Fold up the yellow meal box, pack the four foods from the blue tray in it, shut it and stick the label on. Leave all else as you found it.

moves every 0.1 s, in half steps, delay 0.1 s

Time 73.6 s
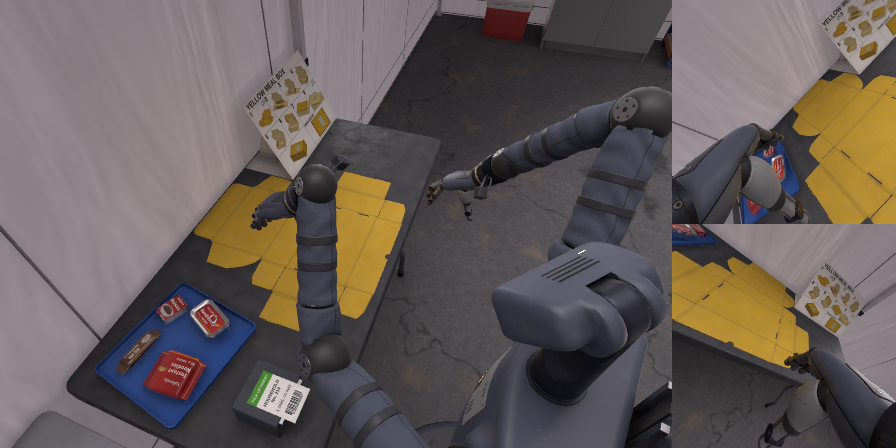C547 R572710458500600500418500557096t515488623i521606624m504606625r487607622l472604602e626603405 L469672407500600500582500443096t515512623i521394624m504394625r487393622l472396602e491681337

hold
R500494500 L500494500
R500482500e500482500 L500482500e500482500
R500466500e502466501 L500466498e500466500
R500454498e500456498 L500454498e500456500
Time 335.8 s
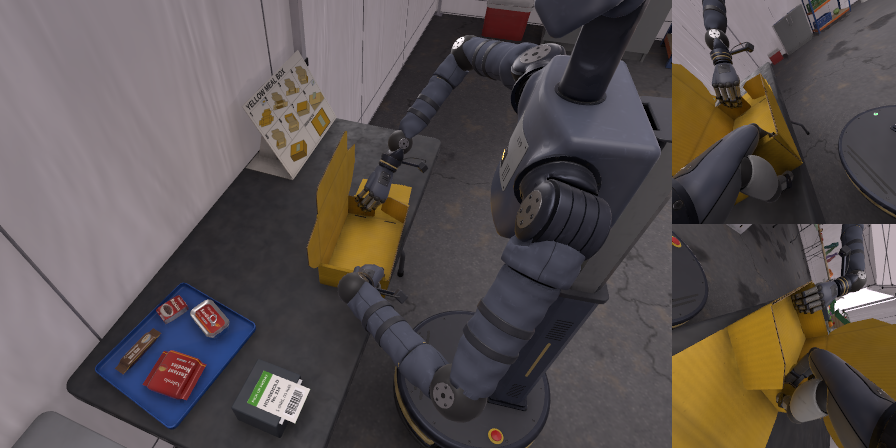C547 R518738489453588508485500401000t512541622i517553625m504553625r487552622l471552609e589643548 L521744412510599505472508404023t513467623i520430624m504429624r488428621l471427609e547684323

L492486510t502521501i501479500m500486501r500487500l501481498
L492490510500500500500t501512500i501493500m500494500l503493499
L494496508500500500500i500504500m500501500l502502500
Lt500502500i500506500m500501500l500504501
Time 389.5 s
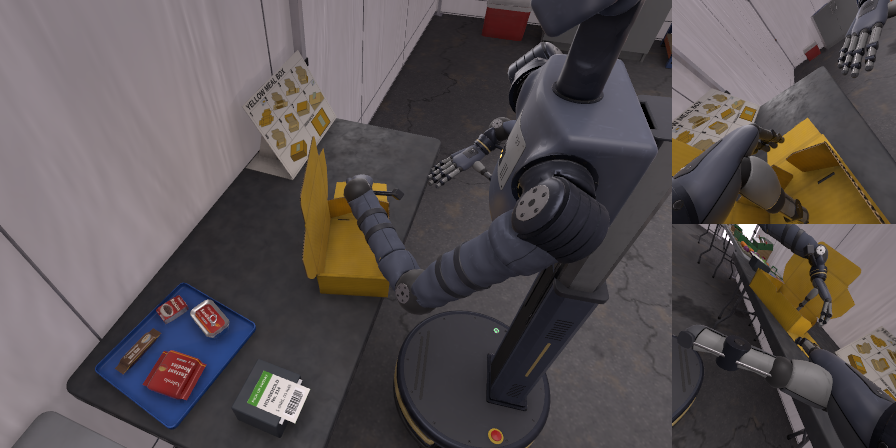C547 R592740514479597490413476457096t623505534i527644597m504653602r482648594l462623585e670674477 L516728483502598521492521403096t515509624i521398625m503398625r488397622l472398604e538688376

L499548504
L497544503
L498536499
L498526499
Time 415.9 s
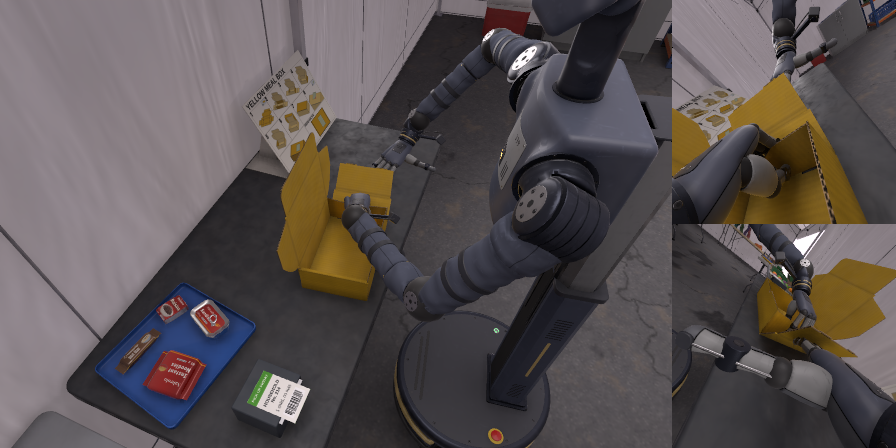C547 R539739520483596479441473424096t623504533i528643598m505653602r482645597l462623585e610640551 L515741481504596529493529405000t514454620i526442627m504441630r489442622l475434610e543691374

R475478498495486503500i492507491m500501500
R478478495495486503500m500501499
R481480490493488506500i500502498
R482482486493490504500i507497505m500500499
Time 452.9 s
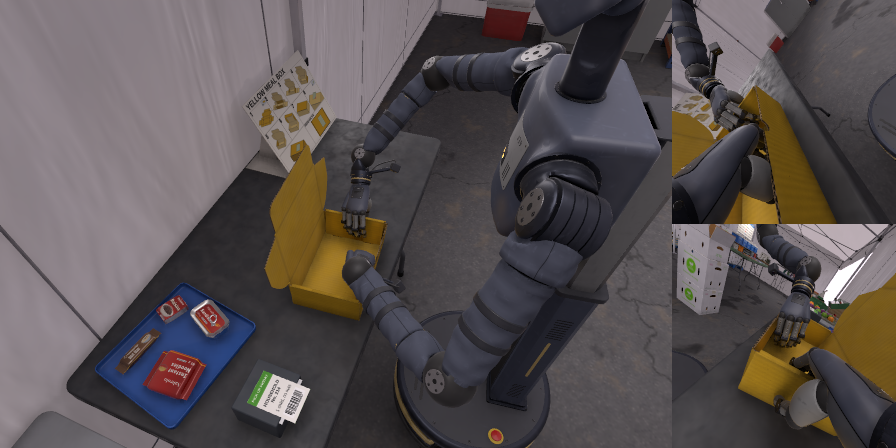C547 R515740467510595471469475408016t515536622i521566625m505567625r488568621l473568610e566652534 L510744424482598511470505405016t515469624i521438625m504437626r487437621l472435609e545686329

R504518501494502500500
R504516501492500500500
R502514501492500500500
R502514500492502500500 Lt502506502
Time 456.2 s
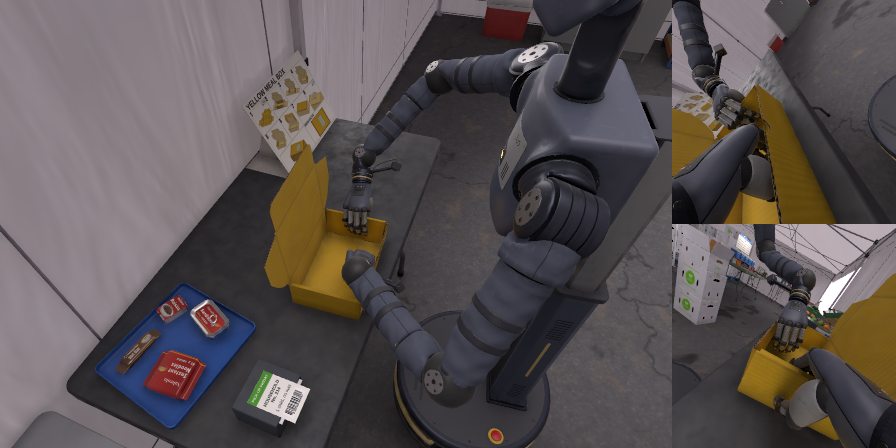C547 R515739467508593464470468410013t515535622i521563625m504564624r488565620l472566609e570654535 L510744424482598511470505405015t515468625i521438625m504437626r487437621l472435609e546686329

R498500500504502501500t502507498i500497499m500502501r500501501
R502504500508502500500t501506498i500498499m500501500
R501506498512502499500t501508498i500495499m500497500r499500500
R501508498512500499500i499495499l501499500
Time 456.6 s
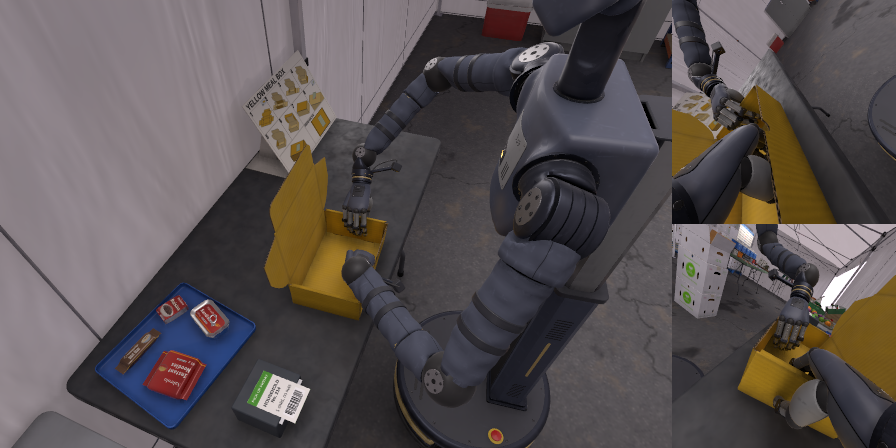C547 R515739467508595470469474409015t515535622i521564625m504565624r488565621l472565609e568652535 L510744424482598511470505405016t515469624i521438625m504437626r487437621l472435609e546686329

R501512498512500499500t501506499m500498500
R501514498515500500500t501505499i500496499 Lt500507501
R501516498515500500500t501504499
R501518498514500499500i500497499
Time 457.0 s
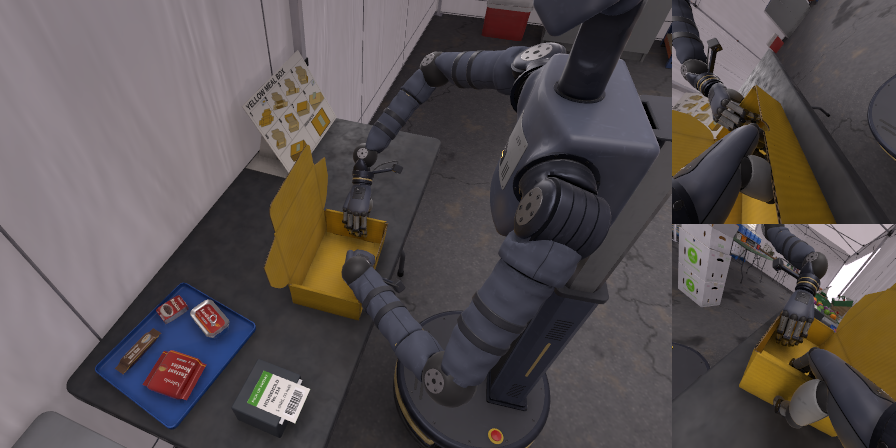C547 R515740467507597479469482407014t515535623i521563625m504564625r487565621l473565609e566649535 L510744424482598510470505405016t515469624i521438625m504437626r487437621l472435609e546686329

R502516500514498499500l499500500
R502514500512498499500t501504499m500499500 Lt501507502
R500514502510500500500i500497500l500499500
R500514502508500500500 Lt501506502i501500500
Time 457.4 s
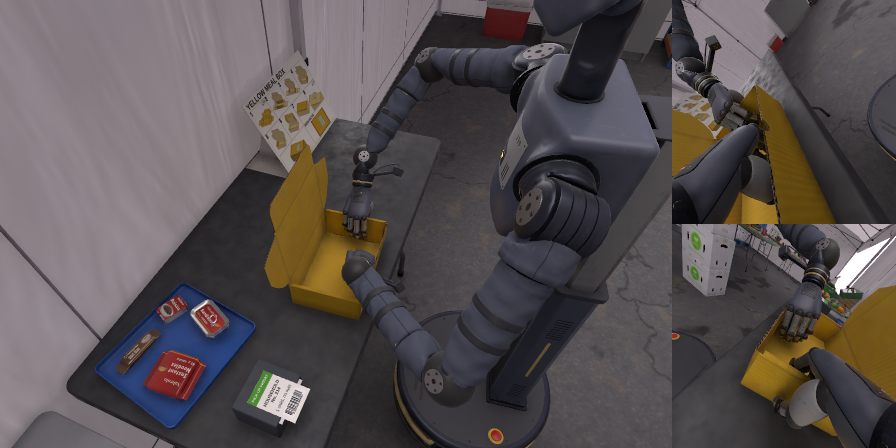C547 R515741466507599488469491405016t515534623i521564625m504565625r487565621l472565610e561644534 L510744424482598510470505405016t515469624i521438625m504437626r487437621l472435609e546686329

Rm500499500
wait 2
Rt501512497i499492498m500497499r501499500l500499500
Rt502522492i499487496m500494498r501498500l500498499
R501508504498500499500t503528487i499483494m500492497r501497499
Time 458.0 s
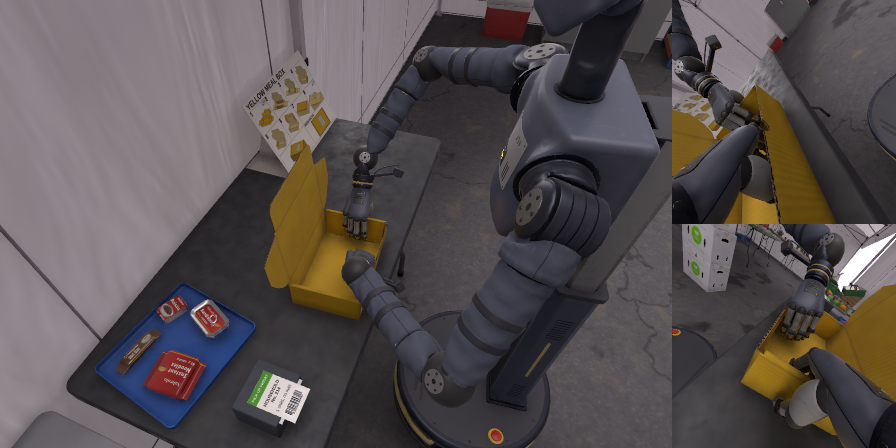C547 R515742466507599490470492405015t515534623i521564626m504565625r487565621l473564610e560644533 L510744424482598510470505405016t515468624i522438625m504437626r487437621l472435609e546686329

R501506504496500499500
R500504502496500501500t503527487i499483494m500492497r500497499
R498500499496500501500t504523489 Lt501506501
R497498497496500501500t504523489
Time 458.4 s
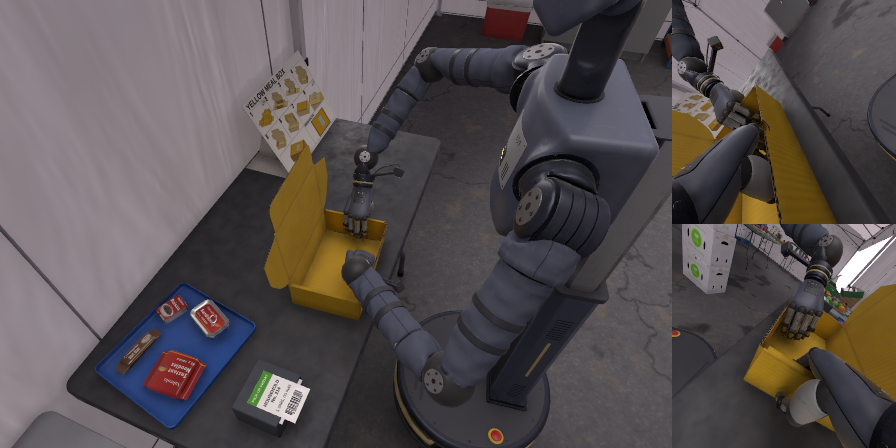C547 R515742467507599487470490405004t515541621i521559624m504560623r488563620l473562609e562645534 L510744424482598510470505405016t515469624i522438625m504437626r487437621l472435609e545686329

R497498497494500501500i500486495m500495499r500499500
R498498499494500501500t504524489
R500496498496500501500t504524488m500495498 Lt501505502
R499496496496500501500
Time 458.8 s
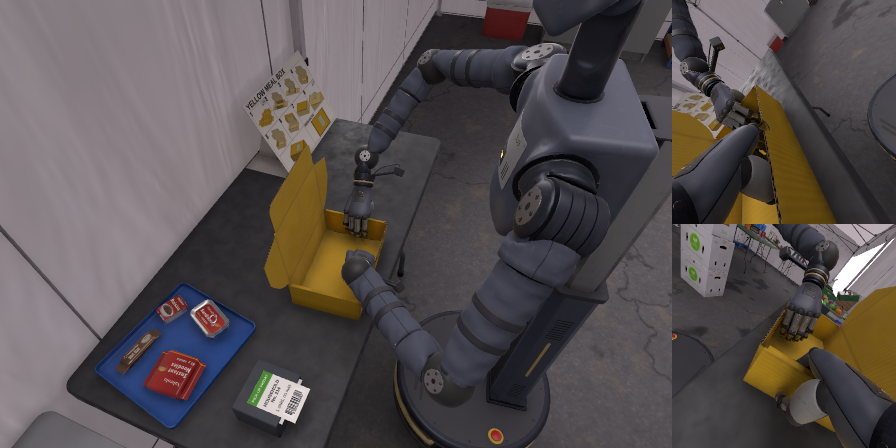C547 R515742467506599484470487406004t515541621i521559625m504560624r488562620l473563609e564647535 L510744424482598510470505405017t515469624i522438625m504437626r487437621l472435609e546686329

R497496497496500501500
R497496497 Lt501505501
Lt501505501
hold
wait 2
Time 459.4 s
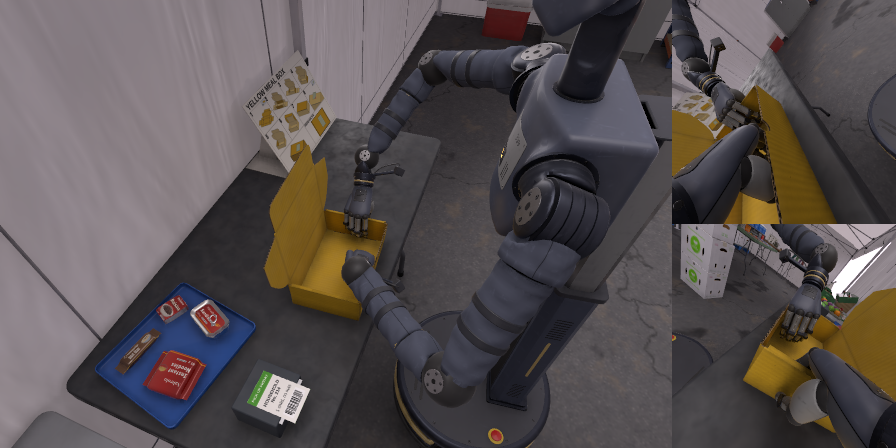C547 R516742467505598483470485406004t515541621i521559625m504560624r488561620l473563609e564647535 L510744424482598510470505405016t515469624i522438625m504437626r487437621l472435609e546686329

hold
hold
Lt501504501
R498496499
hold
R496494501
hold
R499494502
hold
Rt504525488i499484494m501493497r500499500l499500500
Li499500500
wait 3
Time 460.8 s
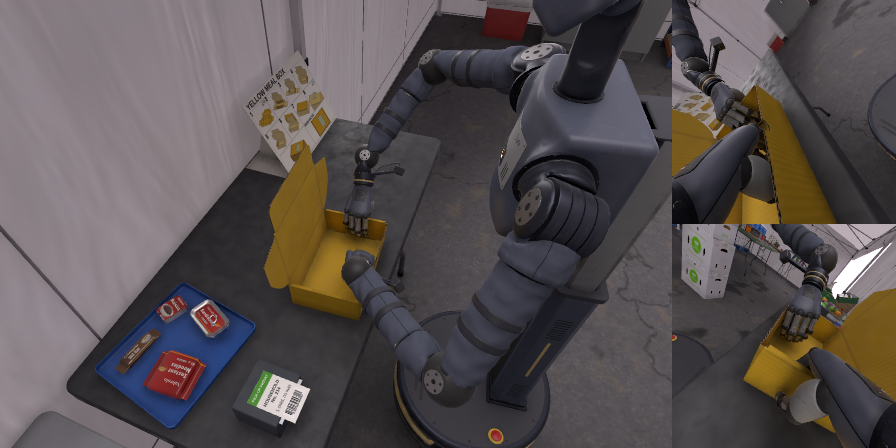C547 R516742468506598483470485406004t515541622i520560625m504560624r488562621l472563609e565647535 L510744424482598510470505405016t515468624i521438625m504437626r487437621l472435609e546686329

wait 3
R496498501498502499500t503520491i500486495m500493497l501499500
R496504501495502495500t502516493i500488496m500494498
R497510503492502494500t502514494i500489496m500495498
R497514503492502494500t502513495i500491497m500496498
R497520505494502491500t502512495i500492497l499500500
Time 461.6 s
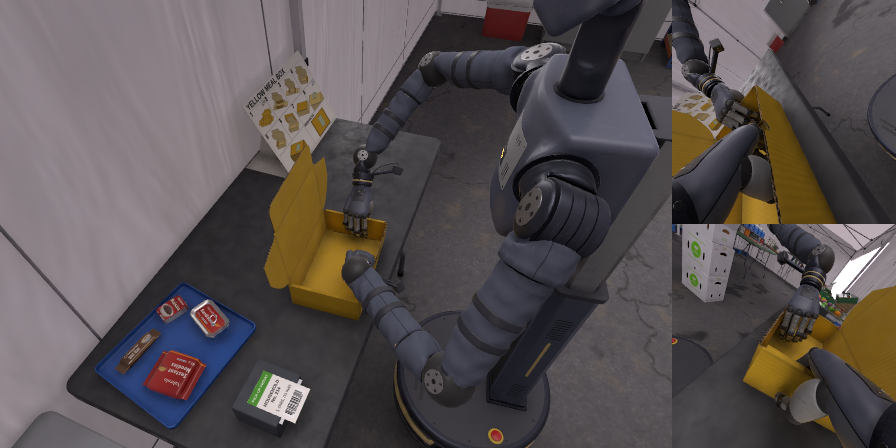C547 R515742467508598480470483406004t515540622i521559625m504559624r488561621l473563609e565649534 L510744424482598510470505405016t515468624i521438625m504437626r487437621l472435609e545686329

R497526505493504489500t502512496i500493498m500498499
R497530505493504489500t502510497i500492498
R498534507493506487500t501510497l499500500
R500538506493506487500m500499500r500501501
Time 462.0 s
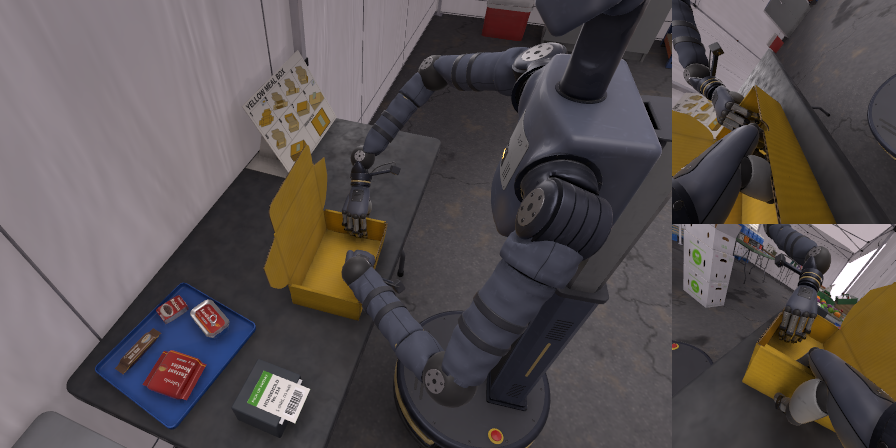C547 R515743467511597478470482406005t516538623i521557625m504559624r488561621l473564609e564651533 L510744424482598510470505405016t514468624i521438625m504437626r487437621l472435609e545686329

R500538508
R502540508t500511496 Lt503505501
R502540508i499495498r500499500
R502542508
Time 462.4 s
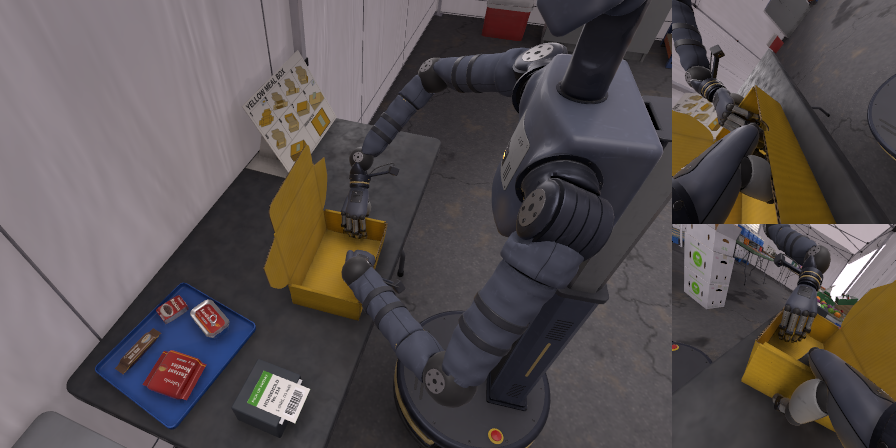C547 R514743467511597477471481406005t517537623i521556625m504558624r488562621l472565609e564652532 L510744424482598510470505405016t514468624i521438625m504437626r487437621l472435609e545686330

hold
R504542509t499512497r500499500 Lt504505502
R504542509
R504544509
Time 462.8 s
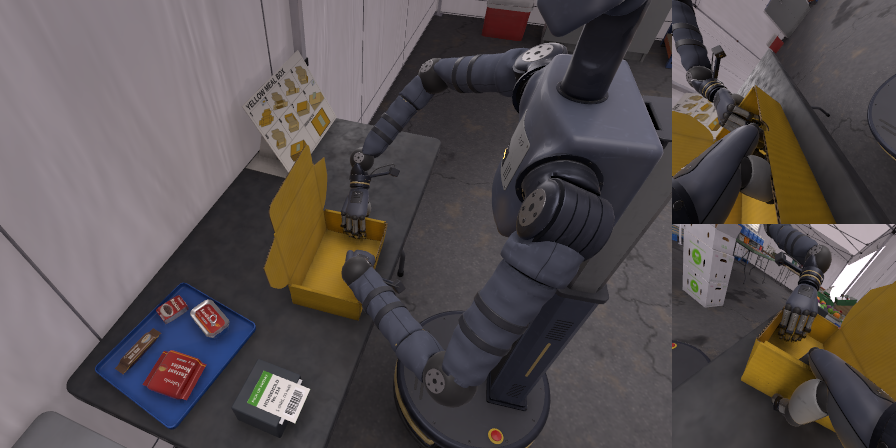C547 R514744467509597478471481406006t518536623i521556625m504558624r488560621l472565609e564652532 L510744424482598511470505405016t514468624i521438625m504437626r487437621l472435609e545686330

Rr500499500
R504544509
hold
R506546509r500499500 Lt505505501
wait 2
Rr500499500 L499506496t505514501i500492500m500492500r500492500l500492500
L499492496t506521500i500488500m500488499r500490500l501490500
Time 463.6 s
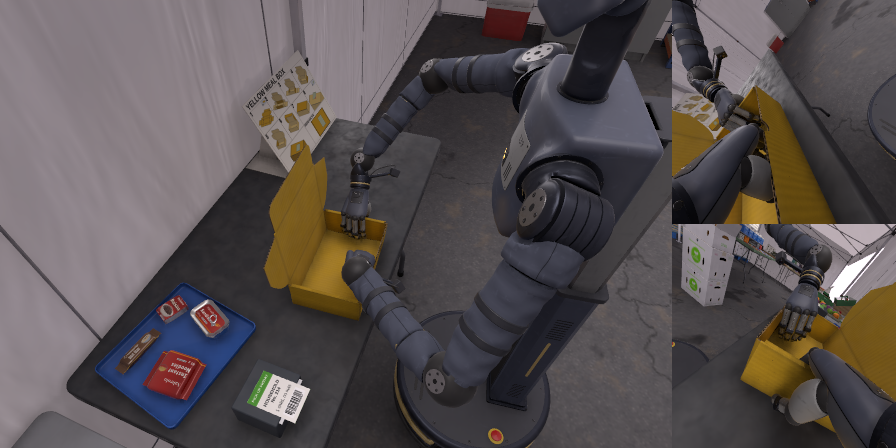C547 R514744467508597478471481406006t518536624i521556625m504558624r488559621l472565609e564652532 L510744424482598511470505405016t514468624i521438625m504437626r487437621l472435609e545686330

R506544509 L498472499t505521500m500490500r500490500l500490500
Rt498512496r500499500 L495456497503500497500t502514499r500494500l500494500
L487448491502500491500t500506499
L477446483501500487500t496494500
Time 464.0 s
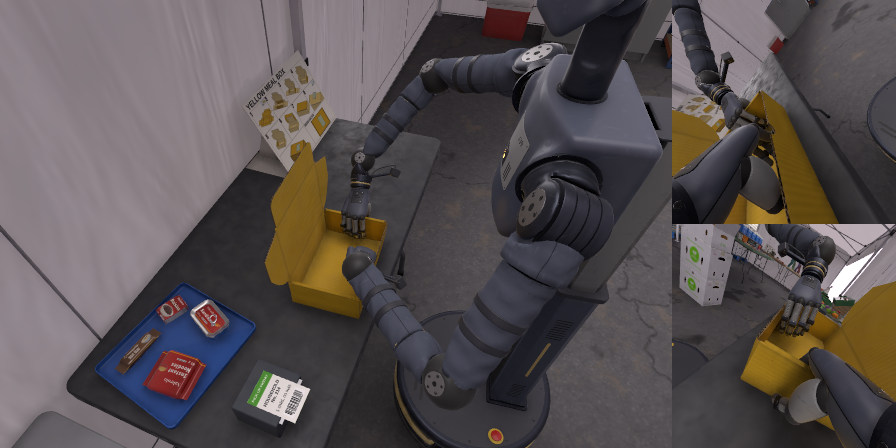C547 R514744467507597477470480407006t518537624i521556625m504558624r488558621l471565609e565653533 L511738423483598511470505405048t520490625i521426625m504426625r487426621l472424610e544684327

L469448475502500485500t495490500
Rr500499499 L465452467502500483500
L462462464500500482500t498495500
L462474462496500483500
